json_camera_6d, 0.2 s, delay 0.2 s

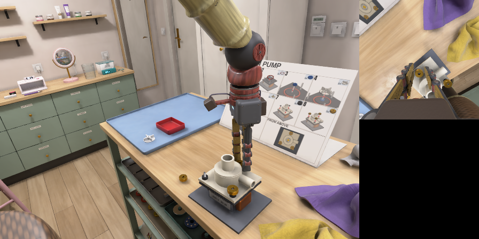R 168 104 605, 11 90 42, 3 42 -91, 32. Camera 466, -11 -90 -42
{"arm": {"position": [0.168, 0.104, 0.605], "rotation": [0.993, -0.116, -0.020, 0.031, 0.424, -0.905], "gripper": 0.032}}

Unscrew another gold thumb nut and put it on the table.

{"arm": {"position": [0.168, 0.103, 0.607], "rotation": [0.969, -0.193, 0.154, 0.221, 0.395, -0.892], "gripper": 0.018}}
